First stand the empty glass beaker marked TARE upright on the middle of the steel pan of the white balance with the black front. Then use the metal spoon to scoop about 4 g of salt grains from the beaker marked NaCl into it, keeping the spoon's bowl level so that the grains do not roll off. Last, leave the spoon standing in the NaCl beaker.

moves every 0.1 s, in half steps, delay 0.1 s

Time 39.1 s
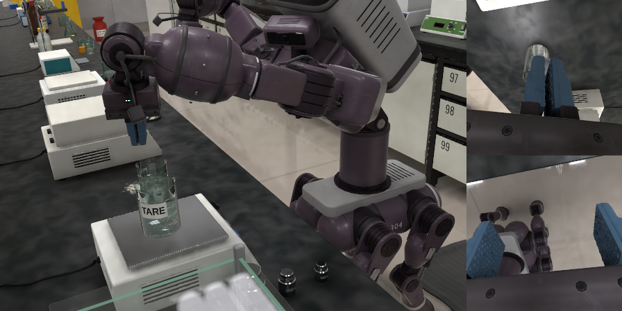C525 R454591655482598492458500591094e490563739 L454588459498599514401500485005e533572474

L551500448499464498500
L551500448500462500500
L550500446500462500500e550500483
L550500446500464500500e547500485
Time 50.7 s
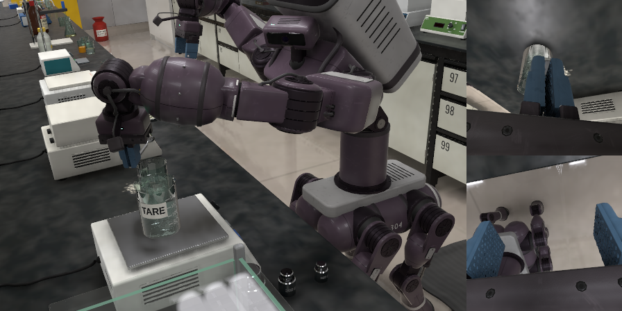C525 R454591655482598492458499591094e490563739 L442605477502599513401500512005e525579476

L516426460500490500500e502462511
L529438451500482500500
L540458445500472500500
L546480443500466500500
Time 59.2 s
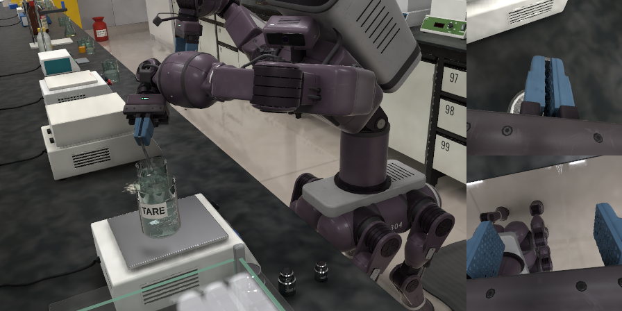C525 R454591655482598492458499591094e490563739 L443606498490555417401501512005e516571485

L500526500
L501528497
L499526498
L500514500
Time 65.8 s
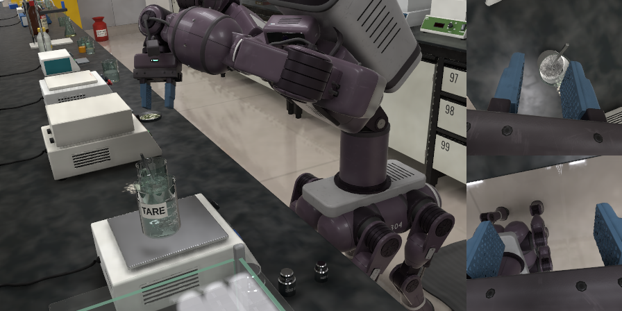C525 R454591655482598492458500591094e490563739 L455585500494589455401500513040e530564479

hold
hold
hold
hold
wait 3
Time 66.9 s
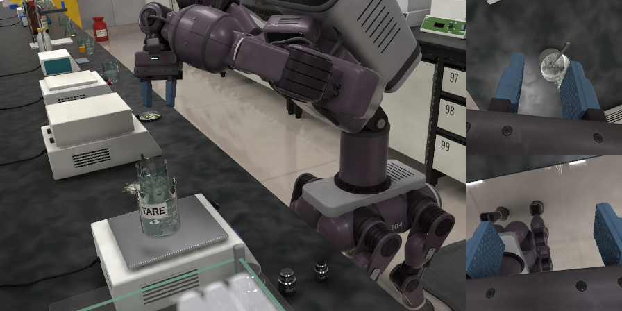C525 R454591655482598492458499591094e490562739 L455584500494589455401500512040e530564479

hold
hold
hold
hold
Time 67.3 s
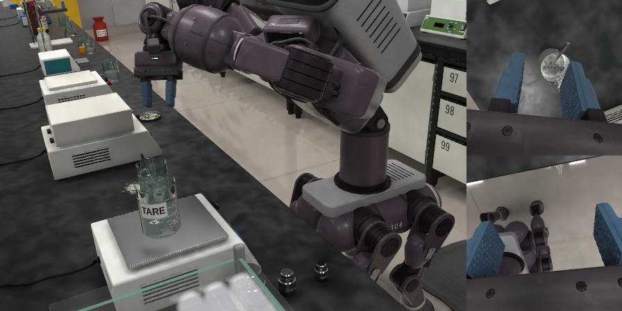C525 R454591655482598492458499591094e490562739 L455584500494589455401500512040e530564479

hold
hold
hold
hold
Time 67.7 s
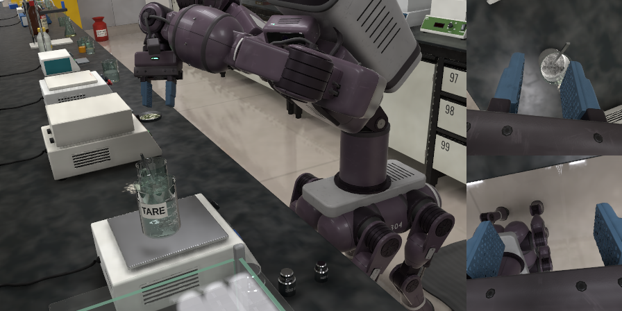C525 R454591655482598492458499591094e490562739 L455584500494589455401500512040e530564479

done
